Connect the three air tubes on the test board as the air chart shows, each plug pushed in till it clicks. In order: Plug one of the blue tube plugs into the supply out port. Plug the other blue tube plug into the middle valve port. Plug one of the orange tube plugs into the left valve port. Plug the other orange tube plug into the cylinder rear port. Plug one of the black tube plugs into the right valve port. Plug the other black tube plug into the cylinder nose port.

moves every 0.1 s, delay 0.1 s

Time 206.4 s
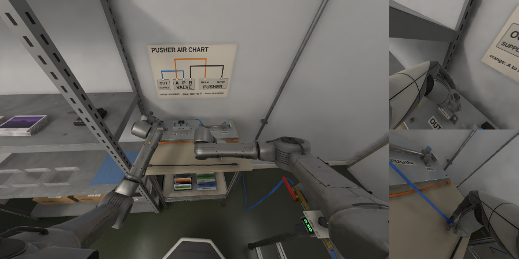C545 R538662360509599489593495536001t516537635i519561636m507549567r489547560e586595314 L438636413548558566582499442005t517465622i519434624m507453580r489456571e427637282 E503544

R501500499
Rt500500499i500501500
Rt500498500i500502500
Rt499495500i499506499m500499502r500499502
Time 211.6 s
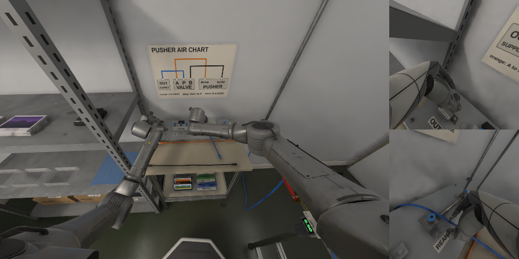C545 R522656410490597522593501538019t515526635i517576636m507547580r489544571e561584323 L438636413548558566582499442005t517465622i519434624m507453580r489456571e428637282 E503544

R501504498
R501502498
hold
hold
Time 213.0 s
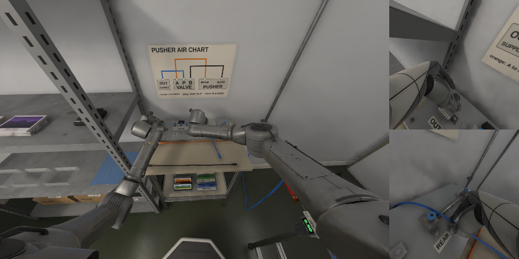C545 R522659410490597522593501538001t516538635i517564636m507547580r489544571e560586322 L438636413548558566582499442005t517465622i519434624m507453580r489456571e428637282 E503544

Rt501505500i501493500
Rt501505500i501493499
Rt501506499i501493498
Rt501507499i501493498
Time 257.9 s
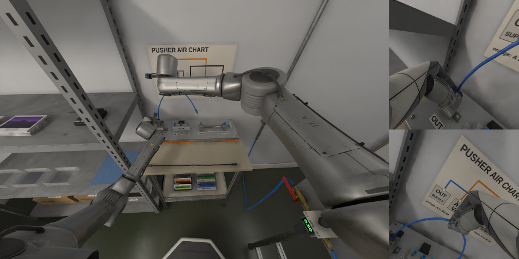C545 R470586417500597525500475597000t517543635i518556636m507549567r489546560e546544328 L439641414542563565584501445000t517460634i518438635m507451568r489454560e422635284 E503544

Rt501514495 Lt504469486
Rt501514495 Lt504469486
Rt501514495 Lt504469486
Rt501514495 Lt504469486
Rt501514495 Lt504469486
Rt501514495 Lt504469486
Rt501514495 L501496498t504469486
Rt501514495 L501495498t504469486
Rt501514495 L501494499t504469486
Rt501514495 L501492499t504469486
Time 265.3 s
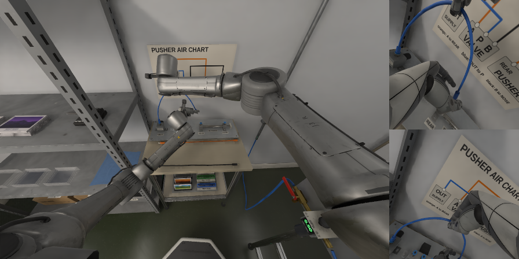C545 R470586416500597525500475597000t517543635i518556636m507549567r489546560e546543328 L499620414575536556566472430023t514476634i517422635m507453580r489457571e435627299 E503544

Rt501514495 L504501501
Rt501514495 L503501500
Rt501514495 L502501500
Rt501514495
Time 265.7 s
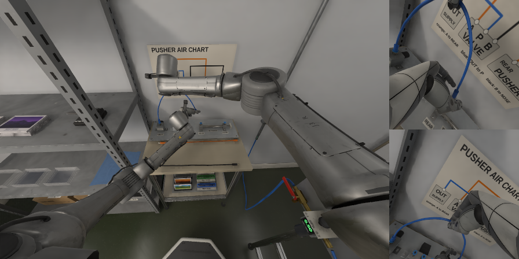C545 R470586416500597525500475597000t517543635i518556636m507549567r489546560e546543328 L500621415575536556566473430023t514476634i517422635m507453580r489457571e435626300 E503544

Rt501514495
Rt501514495
Rt501514495 Lt500499500
Rt501514495 Lt501496500i500503500
Rt501514495 Lt501495500i500504500
Rt501514495 Li500504500
Rt501514495 Lt501496500i500504500
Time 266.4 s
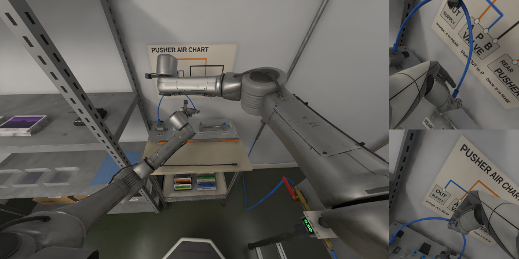C545 R470586416500597525500475597000t517543635i518556636m507549567r489546560e546543328 L500621415575536556566473430017t515472634i517425635m507453580r489457571e436626300 E503544

Rt501514495 Li499504500
Rt501514495 Lt501497500i500504500
Rt501514495 Lt501497500i500505500
Rt501514495 Lt500497500i500505500
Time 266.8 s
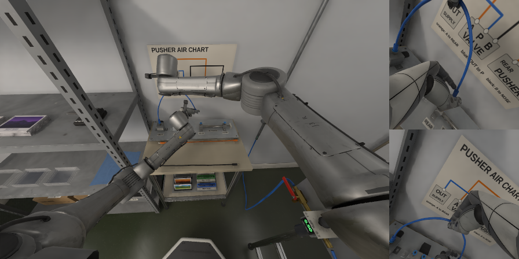C545 R470586416500597525500475597000t517543635i518556636m507549567r489546560e546543328 L500621415575537556566473430011t515469634i517429635m507453580r489457571e436626300 E503544

Rt501514495 Lt500497500i500505500
Rt501514495 Lt500497500i500505500
Rt501514495 Lt501496500i501505500
Rt501514495 Li501505500
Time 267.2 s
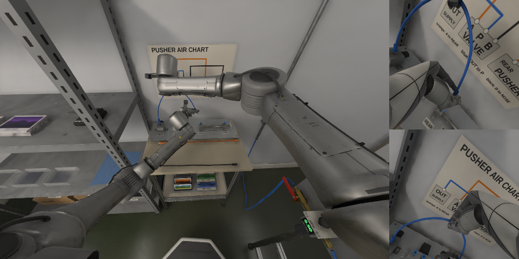C545 R470586416500597525500475597000t517543635i518556636m507549567r489546560e546543328 L500621415575537556566473430005t516465634i517436636m507453580r489457571e436626300 E503544

Rt501514495 Lt501496500i501505500
Rt501514495 Lt500498500i500503499
Rt501514495 Lt500496499i500504498m500500498r500499498
Rt501514495 Lt501494498i501506498m500500496r500500497
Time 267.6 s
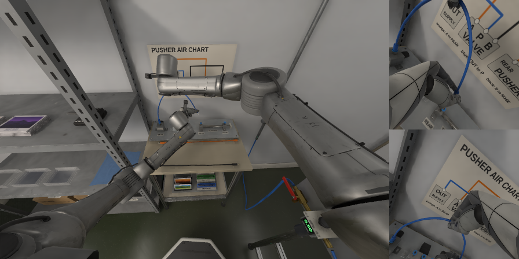C545 R470586416500597525500475597000t517543635i518556636m507549567r489546560e546543328 L500621415575537556566473430002t516464635i517438636m507453580r489457571e436626300 E503544

Rt501514495 Lr500500497
Rt501514495 Lm500500497r500500497
Rt501514495
Rt501514495
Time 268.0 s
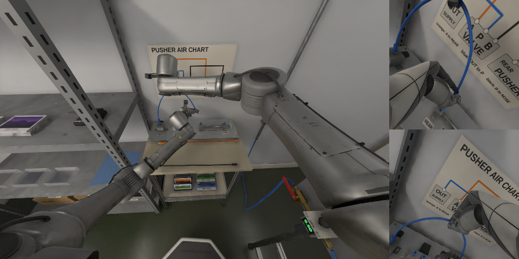C545 R470586416500597525500475597000t517543635i518556636m507549567r489546560e546543328 L500621415575537556566473430002t516463634i518438636m507453575r489456566e436626300 E503544

Rt501514495
R500499498t501514495 L499499498m500500499r500499499
R499500498t501514495 L497499499500500501500
R496500498t501514495 L493500499500500503500
R494501498t501514495 L491500499500500504500
R492501498t501514495 L489501499500500504500
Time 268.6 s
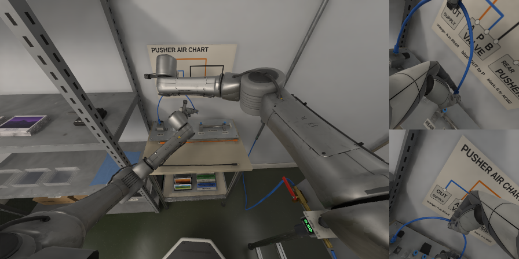C545 R469587416500597525500475597000t517543635i518556636m507549567r489546560e545544328 L499621415574538556566474430002t516463634i518438636m507453574r489455565e434626300 E503544

R491502498t501514495 L487502500500501505500
R491502498t501514495 L485503500500501505500
R490503498t501514495 L484504500500500506500
R488504498t501514495 L484505499500500507500e488496502
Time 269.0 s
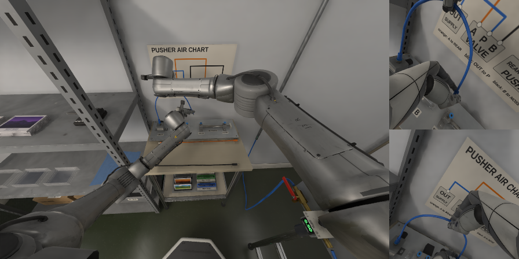C545 R465588416500597525500475597000t517543635i518556636m507549567r489546560e541545327 L494622416572542555567478429002t516463634i518438636m507453574r489455565e430625300 E503544

R487504498501499500500t501514495 L485506499500500507500
R487504498t501514495 L485507499500500507500
R488503498t501514495 L487507499500500507500
R487503498t501514495 L487508500500500507500
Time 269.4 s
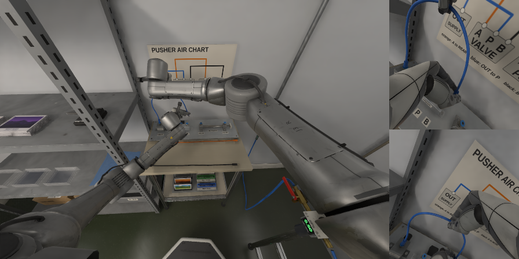C545 R459590416500597525499475597000t517543635i518556636m507549567r489546560e535547326 L486626416567550555569485429002t516463634i518438636m507453574r489455565e425624299 E503544

R487503498t501514495 L487509500500500507500
R488504498t501514495e477503492 L489510499500501507500e491496502
R488503498500499500500t501514495 L490511499500501507500
R489502498t501514495 L491511499500500507500
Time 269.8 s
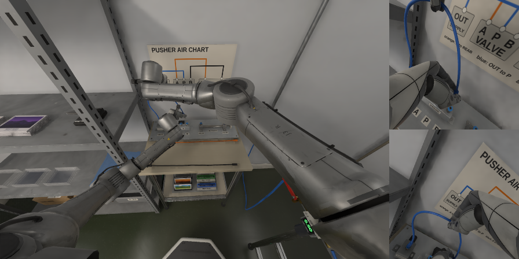C545 R453592416500597525499475597000t517543635i518556636m507549567r489546560e527548324 L481630416562556555570492429001t516463634i518438636m507453574r489455565e422624299 E503544

R491502497t501514495e480502491 L493511499500500506500e501500501
R492502497t501514495 L495510499500500505500
R493500498t501514495e480501491 L497509499500500504500
R494500497t501514495 L498508499500500504500t500497500i500504499
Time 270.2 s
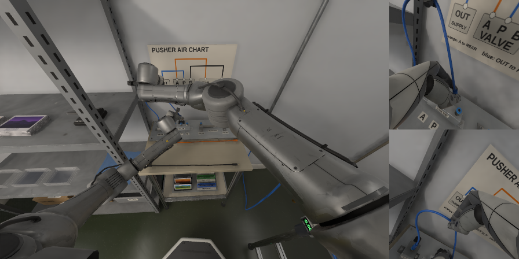C545 R449594417499597525498475597000t517543635i518556636m507549567r489546560e520549321 L477635416557562554570498429000t517461633i518440635m507453574r489455565e420624298 E503544

R496500498t501514495 L498505499500500503500m500500499
R503498498t501514495 L501498499500500500500t499503501i499498501m499500506r500501506
Rt501514495 Lt500500501i500501501
Rt501514495 Lt500498501i500502501r500501505
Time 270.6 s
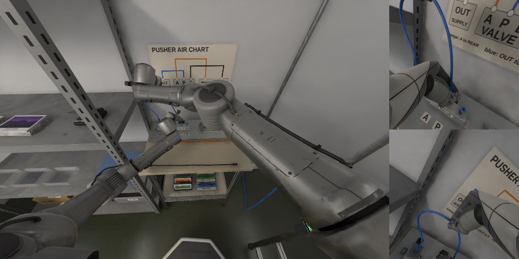C545 R446594417499597525498475597000t517543635i518556636m507549567r489546560e517548319 L476637416555564554570500429000t517459634i518443635m507453575r489456567e420624298 E503544

Rt501514495 Lt500496501
Rt501514495 Lt501495500
Rt501514495 Lt501497499i501504499r500500499
Rt501514495 Lt501496498i501504499m500500498r500500498
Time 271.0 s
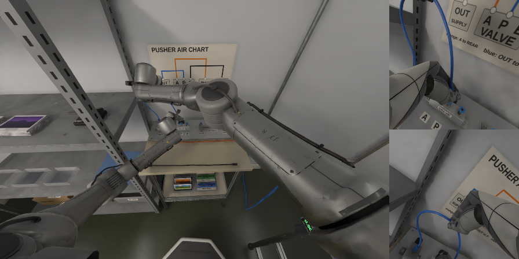C545 R447594417499597525498475597000t517543635i518556636m507549567r489546560e517548319 L476637416555563554570500429000t517458635i518444636m506453580r489457572e420624298 E503544

Rt501514495 Lt500499499i500502499m500500499r500500499
Rt501514495 Lt500501500i500499500m500500501r500500501
Rt501514495 Lm500500501
Rt501514495 Lt500500501i499497501
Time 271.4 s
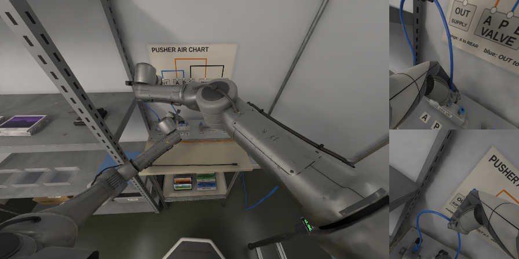C545 R447594417499597525498475597000t517543635i518556636m507549567r489546560e517548319 L476637416555563554570500429000t517460635i518446635m506453579r489457570e420624298 E503544

R502499497t501514495 Lt500501500i499496501
Rt501514495 Lt500502500i499494501
Rt501514495 Lt499505499i498489501
Rt501514495 Lt499506499i498486501
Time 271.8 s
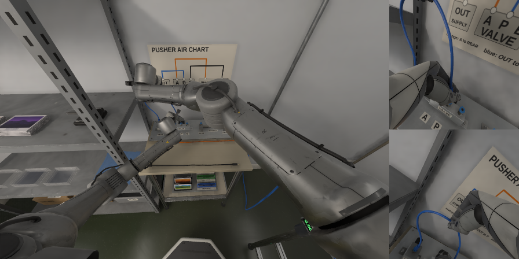C545 R447594417499597525498475597000t517543635i518556636m507549567r489546560e517548319 L476637416555563554570500429000t517461635i518444636m506453580r489456571e420624298 E503544

Rt501514495 Lt499508499i499486500
Rt501514495 Lt499509499i499488499
Rt501514495 Lt499510500i500490499
Rt501514495 Li500492499
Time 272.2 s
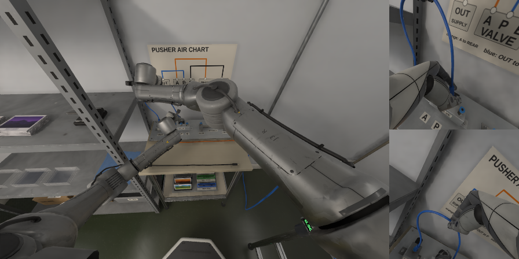C545 R447594417499597525498475597000t517543635i518556636m507549567r489546560e517548319 L476637416555563554570500429012t515469634i517430636m506453580r489456571e420624298 E503544

Rt501514495
Rt501514495
Rt501514495
Rt501514495
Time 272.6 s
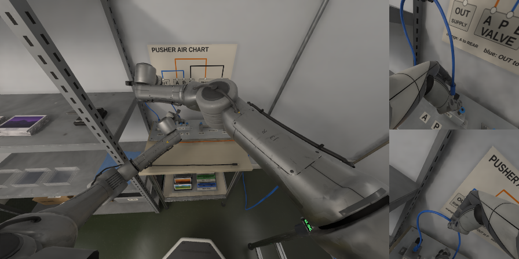C545 R447594417499597525498475597000t517543635i518556636m507549567r489546560e517548319 L476637416555563554570500429022t514476634i517423635m506453580r489456571e420624298 E503544

Rt501514495
Rt501514495
Rt501514495 L500499498500500499500
R503499497t501514495 L498499496
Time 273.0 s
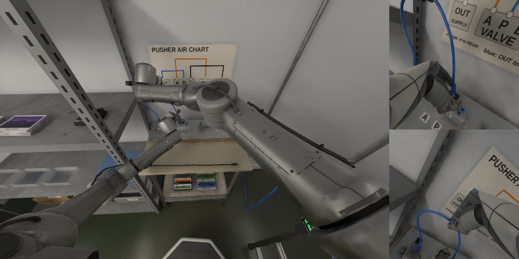C545 R447594417499597525498475597000t517543635i518556636m507549567r489546560e517548319 L476637416555563554570500429023t514476634i517423635m506453580r489456571e420624298 E503544

R504499497t501514495e500497500 L496499495500499498500
R505499497t501514495 L495499494501499497500
R505498497t501514495 L493500494501499496500
R506498498t501514495 L491500493501500496500
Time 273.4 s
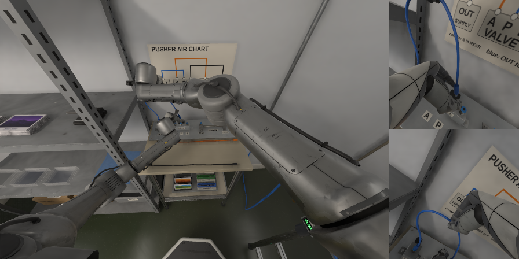C545 R448593417499597525498475597000t517543635i518556636m507549567r489546560e519545320 L475636415557561555571498429023t514476634i517423635m506453580r489456571e419625296 E503544

R506499498t501514495 L490501492500500495500
R506499497t501514495 L490501491500499495500
R506499497t501514495 L490501491500499495500e493502490
R506499498500499500500t501514495 L490501491501499495500
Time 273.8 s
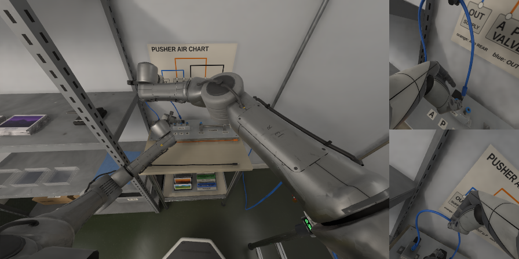C545 R449593417500597525498475597000t517543635i518556636m507549567r489546560e521545321 L470637412560557556571493430023t514476634i517422635m506453580r489456571e415627292 E503544

R506499498t501514495 L491501491501499495500
R506500497t501514495 L492501492500499495500
R505499498t501514495 L492500493500499495500
R505499499t501514495 L493500494501499496500
